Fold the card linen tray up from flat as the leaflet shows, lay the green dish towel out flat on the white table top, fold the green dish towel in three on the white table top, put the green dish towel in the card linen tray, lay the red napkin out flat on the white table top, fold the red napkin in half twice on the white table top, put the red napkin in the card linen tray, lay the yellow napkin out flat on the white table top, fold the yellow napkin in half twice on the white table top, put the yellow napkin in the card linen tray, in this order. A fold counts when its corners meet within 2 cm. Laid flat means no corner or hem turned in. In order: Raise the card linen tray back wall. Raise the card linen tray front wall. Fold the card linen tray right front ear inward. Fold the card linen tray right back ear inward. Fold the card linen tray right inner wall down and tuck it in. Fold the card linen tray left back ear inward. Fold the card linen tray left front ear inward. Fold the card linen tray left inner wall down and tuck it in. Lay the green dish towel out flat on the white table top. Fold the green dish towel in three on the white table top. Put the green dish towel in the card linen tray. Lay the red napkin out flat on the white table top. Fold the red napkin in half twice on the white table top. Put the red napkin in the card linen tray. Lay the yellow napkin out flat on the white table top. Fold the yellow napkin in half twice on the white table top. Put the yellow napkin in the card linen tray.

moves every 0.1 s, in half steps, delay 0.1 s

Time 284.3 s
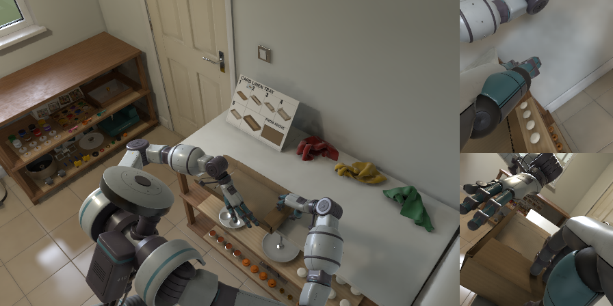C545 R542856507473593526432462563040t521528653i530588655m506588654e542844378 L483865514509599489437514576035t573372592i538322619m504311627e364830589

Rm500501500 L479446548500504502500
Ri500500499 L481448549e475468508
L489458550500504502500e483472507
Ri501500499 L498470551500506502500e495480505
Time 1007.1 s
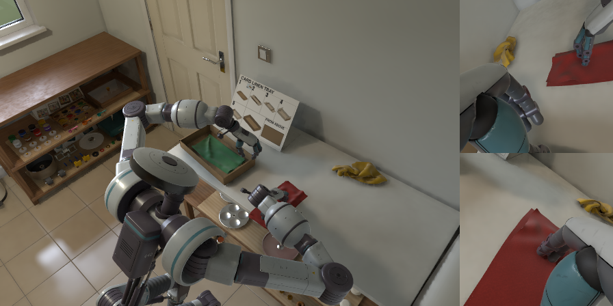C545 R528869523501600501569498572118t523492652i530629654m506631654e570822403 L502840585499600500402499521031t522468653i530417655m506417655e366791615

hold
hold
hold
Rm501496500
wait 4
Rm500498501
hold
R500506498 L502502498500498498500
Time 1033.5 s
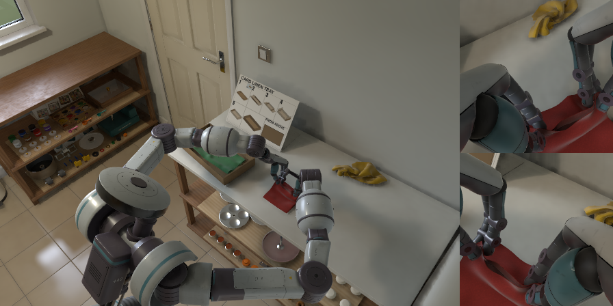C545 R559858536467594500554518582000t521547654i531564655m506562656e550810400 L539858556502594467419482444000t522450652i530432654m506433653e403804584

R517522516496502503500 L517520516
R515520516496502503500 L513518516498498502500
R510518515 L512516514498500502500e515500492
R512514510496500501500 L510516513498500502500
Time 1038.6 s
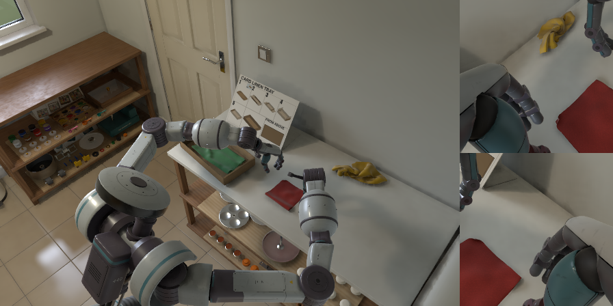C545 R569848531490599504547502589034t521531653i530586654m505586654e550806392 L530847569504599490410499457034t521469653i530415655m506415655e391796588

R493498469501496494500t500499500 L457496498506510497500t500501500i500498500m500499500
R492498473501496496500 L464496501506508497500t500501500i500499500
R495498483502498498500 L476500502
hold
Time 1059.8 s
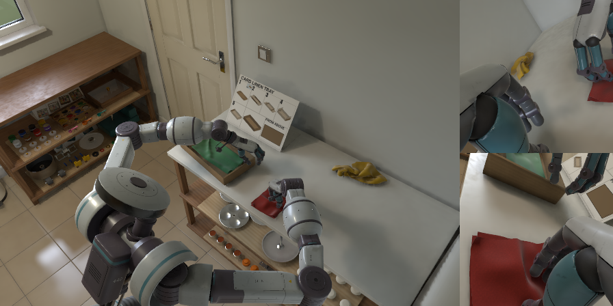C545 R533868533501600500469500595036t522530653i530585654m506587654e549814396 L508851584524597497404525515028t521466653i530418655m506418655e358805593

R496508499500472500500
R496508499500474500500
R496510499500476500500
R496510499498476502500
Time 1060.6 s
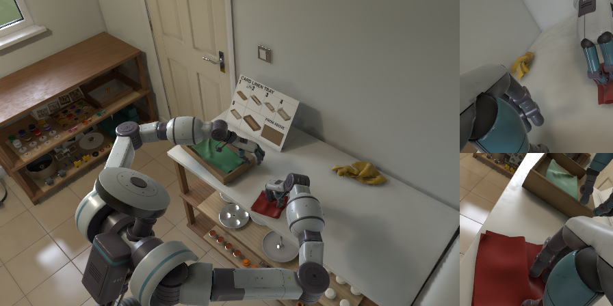C545 R531868532501600500439501579036t523530653i530585654m506587654e549817402 L509851584524597497404525515028t521466653i530418655m506418655e358805593

R496510499500480502500
R496508499500482500500t499499500
R498508500498488500500
hold
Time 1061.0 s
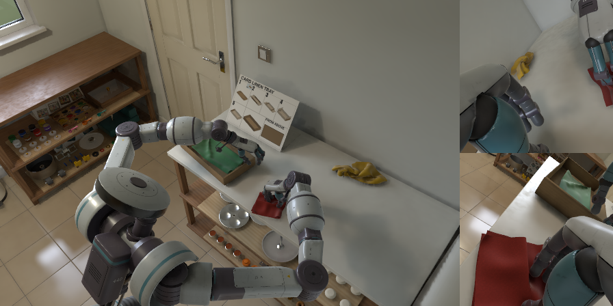C545 R531868532501600500429501571037t523529653i530585654m506587654e548818405 L509851584524597497404525515028t521466653i530418655m506418655e358805593

R500508500500498502500
hold
hold
hold
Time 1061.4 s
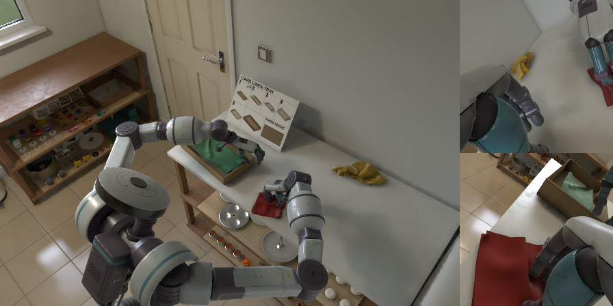C545 R531868532500600500428500570037t522529653i530585654m506587654e548818406 L509851584524597497404525515028t521466653i530418655m506418655e358805593

R500508502500504500500
R500506502500508500500
R502506502500510500500
R505506503500514500500
R505506503500516500500
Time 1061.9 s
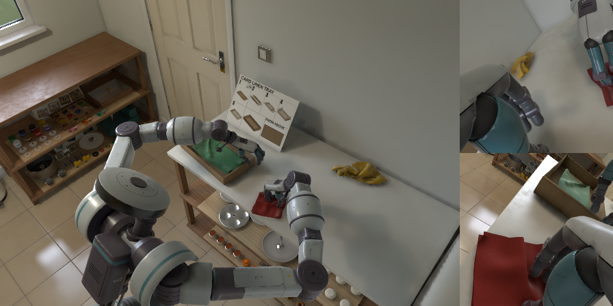C545 R531868532501600499432501573037t522528653i530585654m506587654e548818405 L509851584524597497404525515028t521466653i530418655m506418655e358805593

R505506503500516500500
R505504503502516500500
R505506503502516500500
R504506501500514500500
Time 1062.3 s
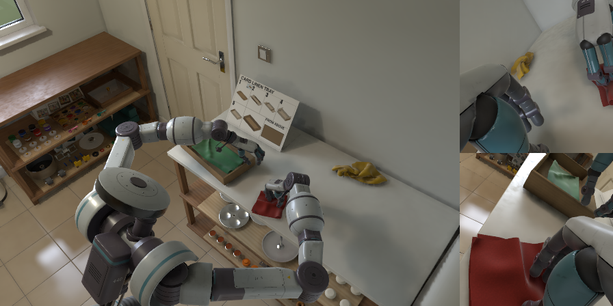C545 R531868533500600499440501580037t522528653i530585654m506587654e548818403 L509851584524597497404525515028t521466653i530418655m506418655e358805593

R504504501500510500500
R502504502500506500500
hold
hold
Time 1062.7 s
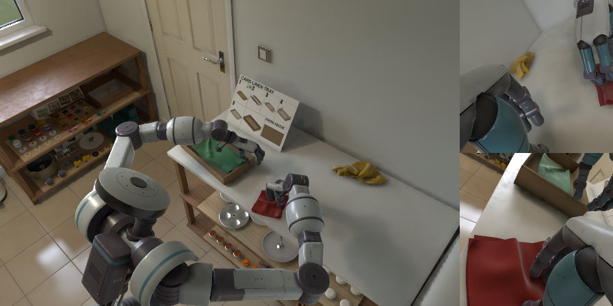C545 R532868533500600499447501585037t522528653i530585654m506587654e549818402 L509851584524597497404525515028t521466653i530418655m506418655e358805593

R502486500i500501501m500500501
R502466502t499499501i500502501m500501501
R502458502t499496500i500505500m500504500
R500462500t500499500i500503500m500502500
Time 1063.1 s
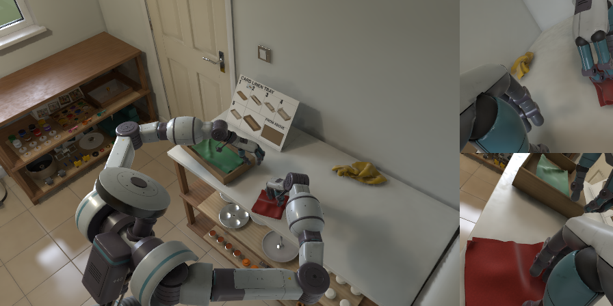C545 R532865534500600499447501585038t522528653i530586655m506587655e549816402 L509851584524597497404525515028t521466653i530418655m506418655e358805593

R500466500t500496500i500505500m500504500e502480500
R502468498t500499500i500502500m500501500
R504474497t500496500i500505500m500504500
R503480495t500499500i500501500m500501500
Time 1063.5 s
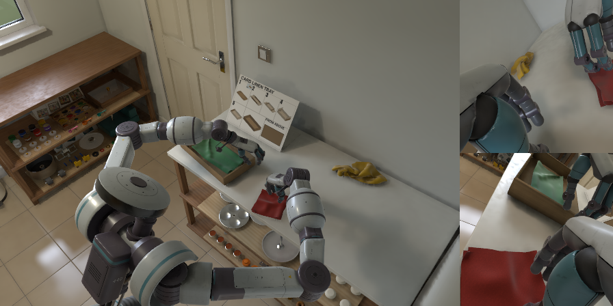C545 R532858534501600499447501585046t521525653i530591655m506591655e549813402 L509851584524597497404525515028t521466653i530418655m506418655e358805593

R505484495t500496500i500504500m500504500
R505488495t500499500i500501500m500501500
R505494495t500496500i500504500m500504500
R503496495t500493500i500506500m500506500
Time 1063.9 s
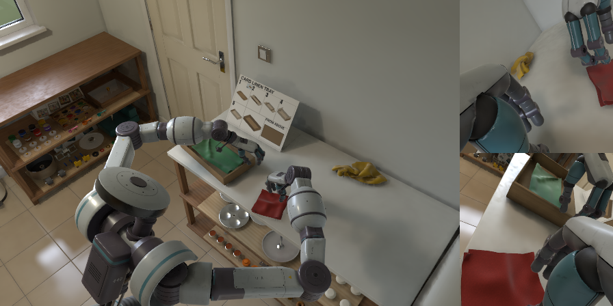C545 R533854532500600499447501585052t521522653i530594655m506594654e549812401 L509851584524597497404525515028t521466653i530418655m506418655e358805593

Rt500490500i500509500m500510500
Rt500489500i500511500m500511500
Rt500489500i500511500m500511500
Rt500488500i500511500m500511500
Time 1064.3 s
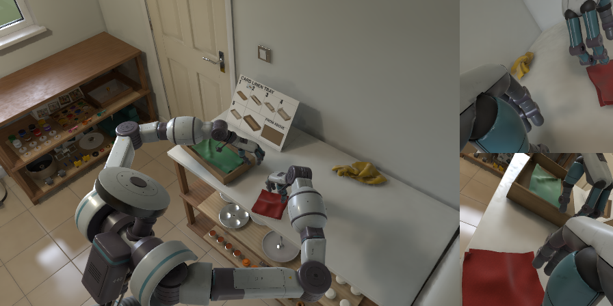C545 R534854532500600499447501585070t521513653i530603655m506604655e549811401 L509851584524597497404525515028t521466653i530418655m506418655e358805593

Rt501488500i500511500m500511500
Rt501489500i499510500m500510500
hold
Rt500497500
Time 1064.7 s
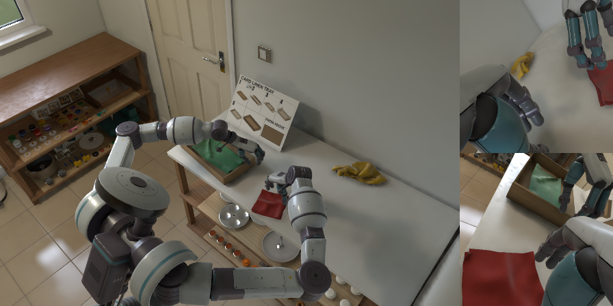C545 R534854532500600499447501585099t521498653i530618655m506618655e549811401 L509851584524597497404525515028t521466653i530418655m506418655e358805593

R498504500500502500500t500498500i500502500m500502500
R488522500502512502500m500502500
R476542500504522501500i500502500m500502500
R471560498504526501500t500499500e498518472
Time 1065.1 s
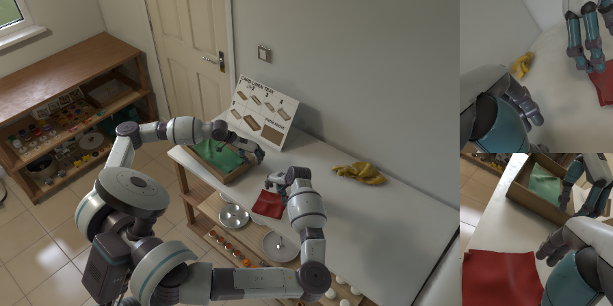C545 R533855532500600500450500586107t521494653i530622655m506621655e549812400 L509851584524597497404525515028t521466653i530418655m506418655e358805593

R472562500502524502500e499518480
R482542501502514502500e498512488
hold
R500500500
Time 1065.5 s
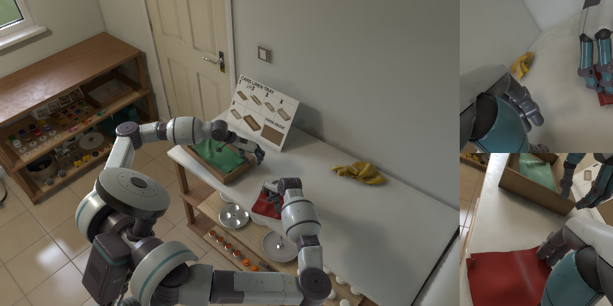C545 R528867532499600501464499593109t521493653i530623655m506622655e549816396 L509852584524597497404524515028t521466653i530418655m506418655e358805593

R500502498500500500500
hold
hold
R500502502
R500506500
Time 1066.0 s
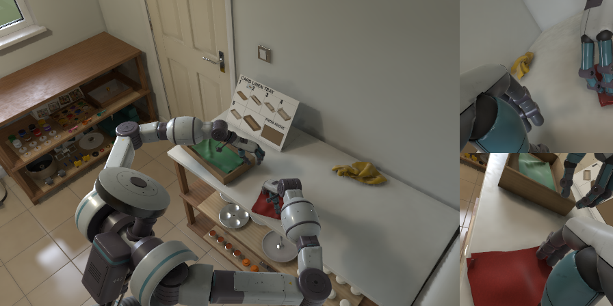C545 R528867532499600502464498593109t521493653i530623655m506622655e549816395 L509851584524597497404525515028t521466653i530418655m506418655e358805593

R500512500
R500514500
R500514500
R500512500
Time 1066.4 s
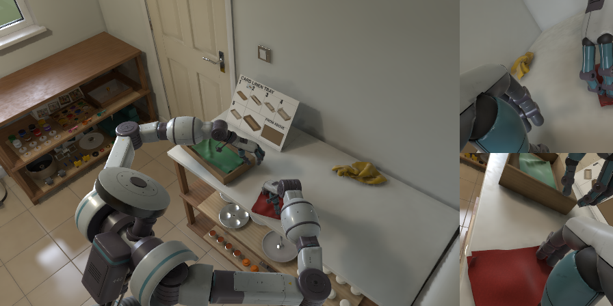C545 R528868532499600502464498593110t521493653i530623655m506622655e549816396 L509851584524597497404525515028t521466653i530418655m506418655e358805593

R500510500t500501500
R500508500
hold
R502506498t501502501i501499500m500501500
hold
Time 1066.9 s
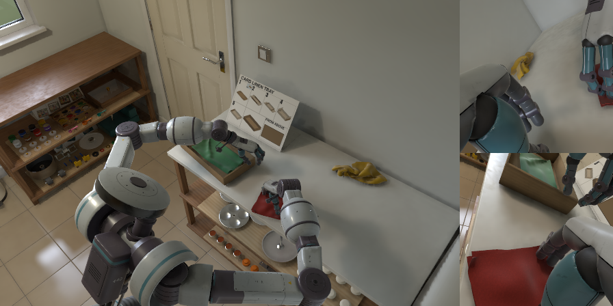C545 R527868532500600501464499593110t521492653i529623655m506622655e549816396 L509851584524597497404525515028t521466653i530418655m506418655e358805593

hold
R500508500
Rt501502500
hold
Ri499501500
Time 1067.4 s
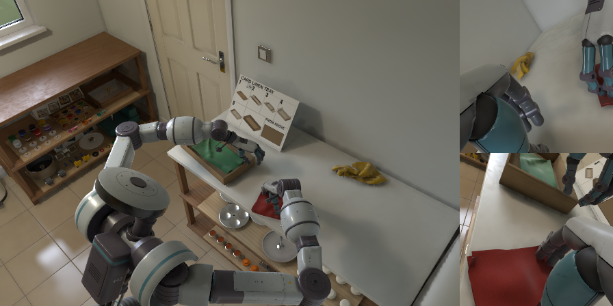C545 R527868532500600501464499593109t521493653i530622655m506623655e549816396 L509851584524597497404525515028t521466653i530418655m506418655e358805593

R500506500500500500500
hold
R500506500498500500500m500499500
R500508500498500500500
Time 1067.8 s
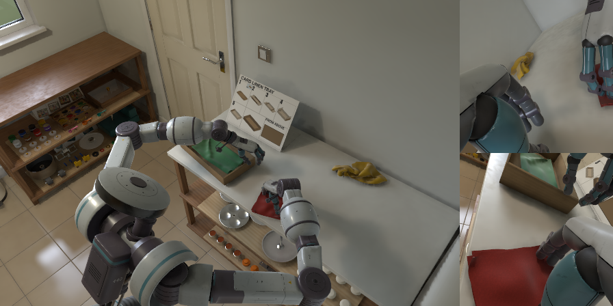C545 R528868532500600500464500593110t521493653i529623655m506623654e549816396 L509851584524597497404525515028t521466653i530418655m506418655e358805593

hold
R500506500498500500500
R500506498498498500500
R500508498498494500500
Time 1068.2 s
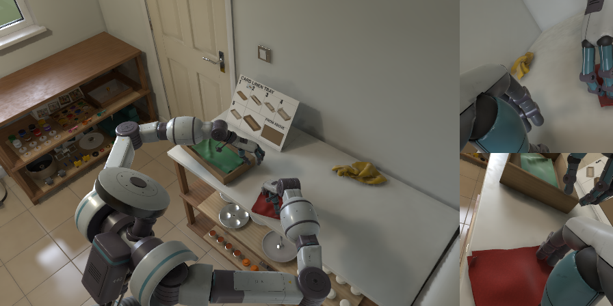C545 R527868532500600500464500593109t522494653i529623655m505623654e549816397 L509851584524597497404525515028t521466653i530418655m506418655e358805593

R500508498498492500500t500501500i501499500
R500508498498492500500m501500500
R500508498498492500500
R500508498498490500500
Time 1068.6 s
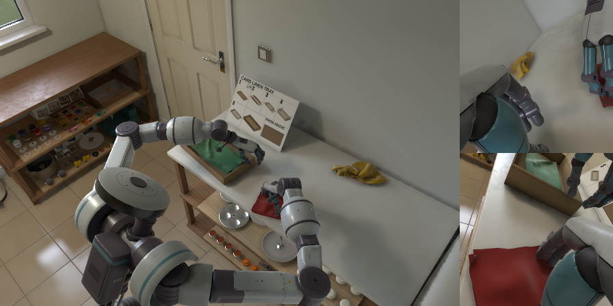C545 R527868532500600500459500591109t522494653i530623655m505623654e549816397 L509851584524597497404525515028t521466653i530418655m506418655e358805593

R500508498498490500500
R500508498498488498500t499500500m501499501
R497506496498488498500
R497508496498486500500
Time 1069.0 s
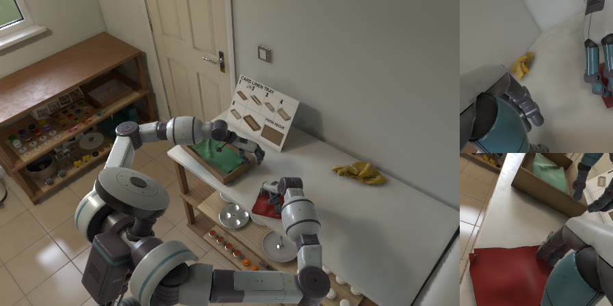C545 R527868532501600500453500588109t522494653i530623654m506623654e549817398 L509851584524597497404525515028t521466653i530418655m506418655e358805593

R497508496498486500500
R498508498498486500500t499500500
R500508498496486501500
R499508496496486501500
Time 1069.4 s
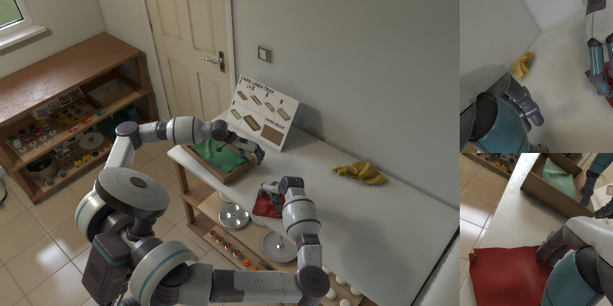C545 R527868531500600501445500584109t522493653i530623655m506622655e548818399 L509851584524597497404525515028t521466653i530418655m506418655e358805593

R497508496498486498500
R497508496498486498500m500500501
R500508498496488501500
R500508498496488501500i500499500
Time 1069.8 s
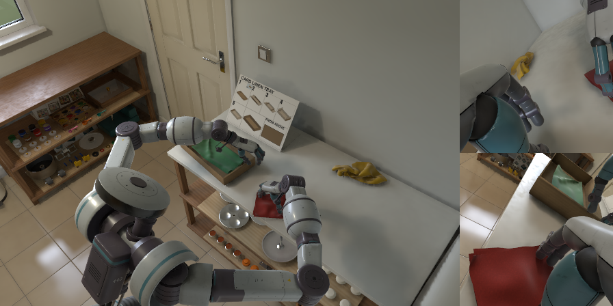C545 R526868531501600501438500578109t521493653i530623655m506623655e548819401 L509851584524597497404525515028t521466653i530418655m506418655e358805593

R498508498498488500500t499500501m501500500
R497508496498488498500
R499508496496490499500i499500500
R500508498496492499500t500499500i499499501
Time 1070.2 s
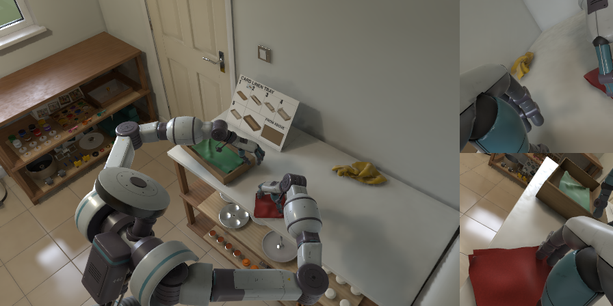C545 R526868531501600501432500573109t521493654i530622654m506623655e548819402 L509851584524597497404525515028t521466653i530418655m506418655e358805593

R500508498498492500500t500503501i500496501m500499500
R500508498498492500500t500509502i500492501m500497500
Rt500515502i500489501m500495500
Rt500515502
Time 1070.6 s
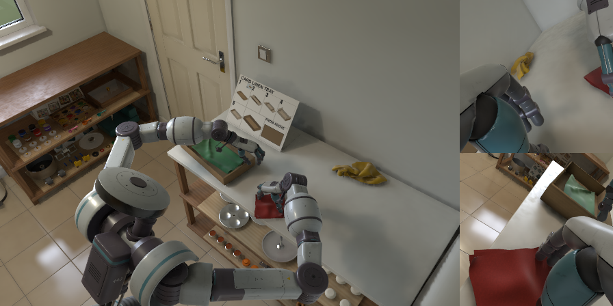C545 R526868530500600500429500570103t521496655i529618655m506621654e548820403 L509851584524597497404525515028t521466653i530418655m506418655e358805593

Rt501509501m500497500
R500508500t501502500i500497500
Rt501498499i500499500
Rt500496499i500500499
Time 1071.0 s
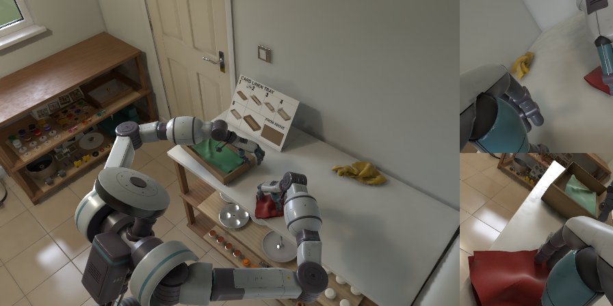C545 R526868531501600500428501570092t521504655i529614655m506618654e548819404 L509851584524597497404525515028t521466653i530418655m506418655e358805593

Rt500496499i500501500
hold
Rt501497499
hold
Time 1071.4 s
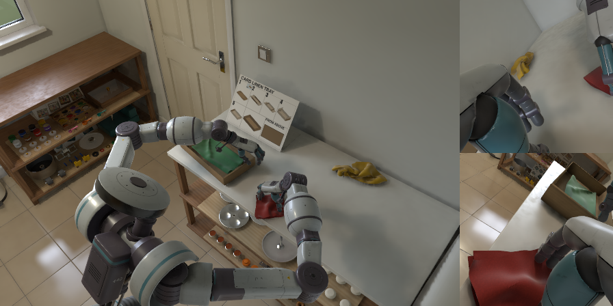C545 R526868531500600500428500570096t521500654i529615655m506617654e548819404 L509851584524597497404525515028t521466653i530418655m506418655e358805593

Rt501498499i500501499
Rt500497500i500503500m500502501
Ri500504499m500502500
Rt500495500i500508500m500506500
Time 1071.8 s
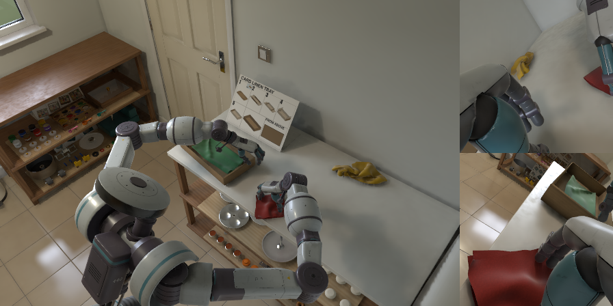C545 R526868531500600500428500570100t521497654i529616655m506618655e548820404 L509851584524597497404525515028t521466653i530418655m506418655e358805593

R500506498t500498500i501505500m500503500
R500504498t501495499i501507499m500507500
Rt501495499i501506499m500506500
Rt501495499m500506500
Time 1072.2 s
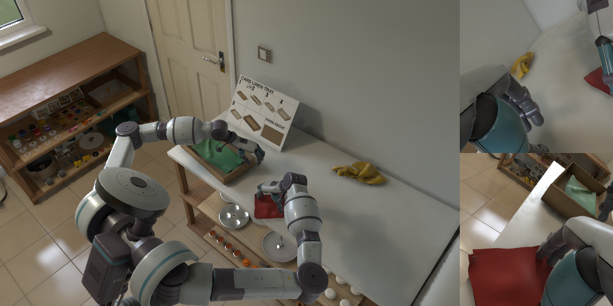C545 R526868530500600500428500570110t521493653i530624655m506624654e548820404 L509851584524597497404525515028t521466653i530418655m506418655e358805593

Rt500496499
Rt500499500i500501500
Rt500501500
Ri499499500
Rm500500501
Rt500501500i499498500
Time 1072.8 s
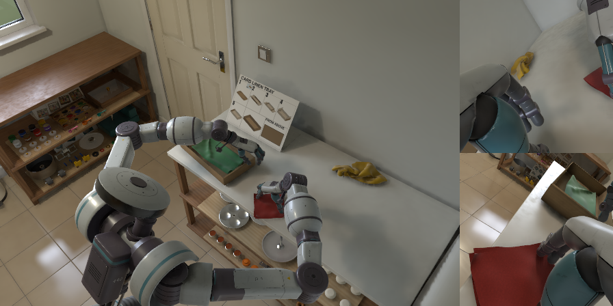C545 R526868530500600500428500570117t522490653i530628654m506627654e548820403 L509851584524597497404525515028t521466653i530418655m506418655e358805593

Ri500498501m501499501
hold
Rm500499500
Rm500498500
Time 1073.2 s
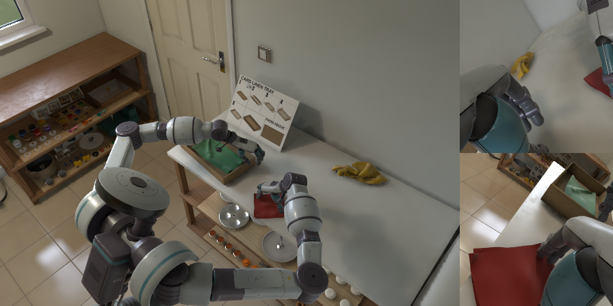C545 R526868530500600500428500570115t522491653i530626655m506627655e548820403 L509851584524597497404525515028t521466653i530418655m506418655e358805593

Ri500499500 L498500498
Rm500498500 L483494482500494500500
Ri500499499 L467488467500488500500
Rm500498500 L457484454500484500500
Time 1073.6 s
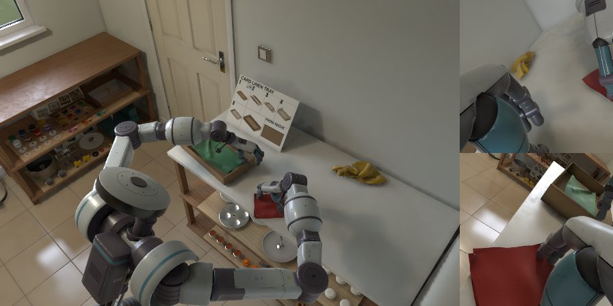C545 R526868531500600500428500570115t522491653i530625655m506626654e548820403 L506851582524597497404524512028t521466653i530418655m506418655e356804593

L456484448500482500500
L457488442500482500500e461486498
L456490440500480500500e465488497
Ri501500500m500498500 L456492438498478502500
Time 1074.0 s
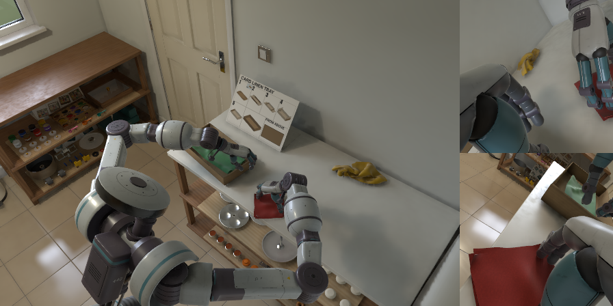C545 R526868531500600500428500570114t522491653i530625654m506626654e548820404 L497847571525597501403525500028t521466653i530418655m506418655e347802593

L458494436498476502500m500501500
Ri500500501 L461500427498474502500
L467504418500470502500
Ri500500501 L479510402501466504500t500499501e551514504
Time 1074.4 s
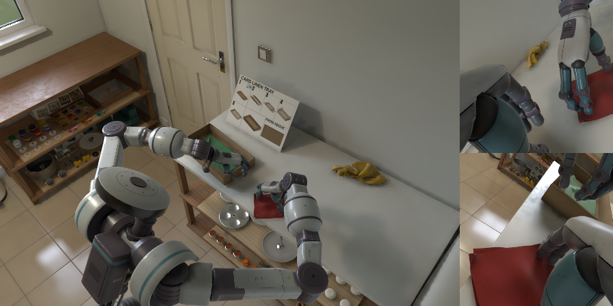C545 R526868530500600500428500570114t522491653i530625654m506625654e548820404 L488847557524597504405524482027t521466653i530418655m506418655e342803592

Rm500499501 L491514388499466504500i500501500e588514505
L507518384499466504500t500499500e624520501
R502504500 L520522390501466504500e649526496
L532522404501468504500e659526484
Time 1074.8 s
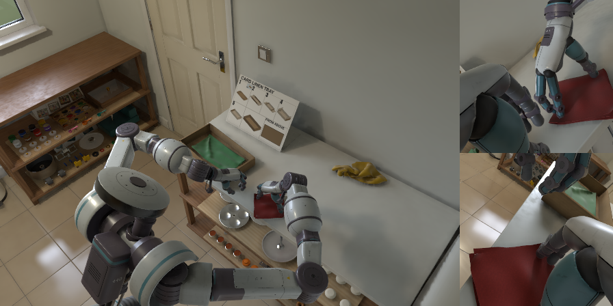C545 R526868530500600500428500570114t522491653i530625655m506625655e548819404 L487849535521597509412523459026t521465653i530419655m506418654e357807593

L538524419501470504500t500499500m500501500e654526475
Ri500501499 L543526437501476506500e637524469
L544528447501482506500i500501500m500502500e617522468
L546528455501484504500m500501500e600520467
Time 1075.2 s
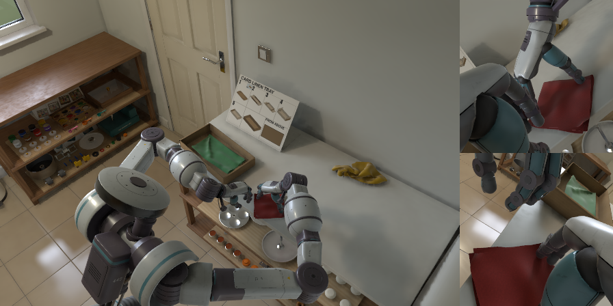C545 R526868530500600500428500570114t522491653i530625655m506625655e548819404 L494854520517598512421521442025t522464653i530419655m506419654e387812588

L547528461500486502500t500499500m500501500e590520464
L547526463498486502500e579522464
L544526467498488502500e570520465
Ri499499500 L527516480
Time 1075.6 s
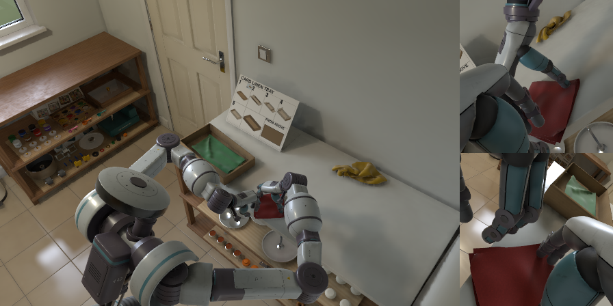C545 R526868530500600500428500570114t522491653i530626654m506625655e548820404 L503859512514598513427519434023t522464653i530420655m506420654e405817581

L511508492
hold
hold
L500500500502500500500t500499500i500503500m500502500
